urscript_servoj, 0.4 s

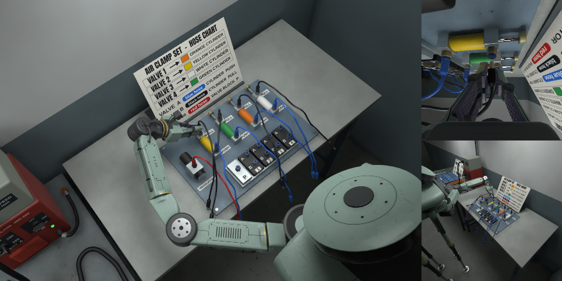R joints -49 92 81 74 -140 -87 -104, 776 -62 959, -20 -76 -62, 97 -26 0, 13. Torso joints 618. Base. Camera 134 390 2236, 38 -31 -87, -69 -72 -5
servoj([-0.8480, 1.6030, 1.4138, 1.2941, -2.4425, -1.5259, -1.8163])
rq_move(226)
set_torso([0.618])
set_base([0.000, 0.000, 0.0000])

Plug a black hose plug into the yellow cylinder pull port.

servoj([-0.8499, 1.5907, 1.4180, 1.2983, -2.4340, -1.5202, -1.8109])
rq_move(255)
set_base([0.000, 0.000, -0.0001])
